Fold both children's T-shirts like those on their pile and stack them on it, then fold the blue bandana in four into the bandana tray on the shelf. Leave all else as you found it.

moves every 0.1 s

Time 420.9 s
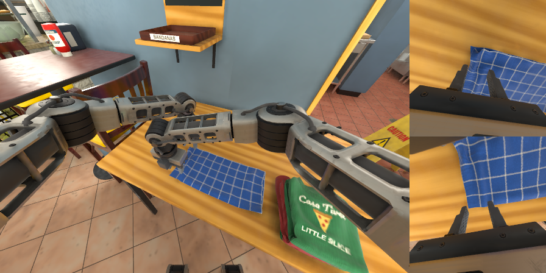C545 R469618324504599509592500461042e535545305 L481615352501600502592500460042e427543306 E500545

R501505500 L501506500
R501509501499500501505 L503512499500500501505
R501512502498500501500 L504516499499500501500
R501513502498500500497 L505516499499500500497e508504500
R500508500499500500500 L503511499e505496501
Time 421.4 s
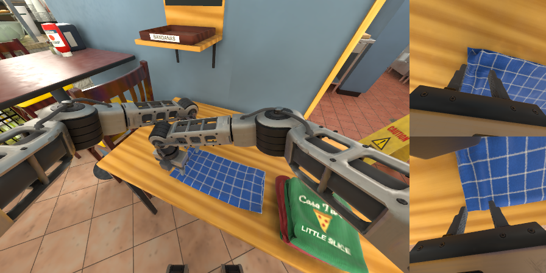C545 R470622325503600507592500461044e535548304 L483621352500600500592500460046e431545306 E500545

Le503490502
R500500500 Le502489502
R500504500 L501505500
R500509500499500501500 L502511500
R500511500498500501505 L502514499e508505501
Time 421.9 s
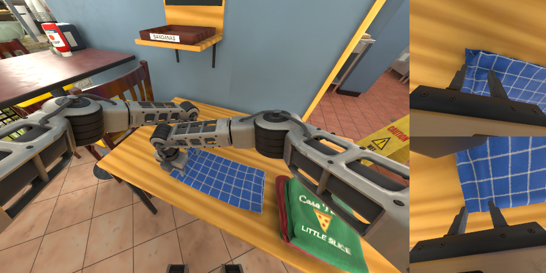C545 R470624325503600506592500461044e535549304 L484624352500600500592500460044e433543307 E500545

R500510501498500501500 L501512500499500501505e507502499
R500508500499500500497 L500509501e506502499
R500507500 L500508500500500500497
R499506500 L499505500
R500504500 L499503499
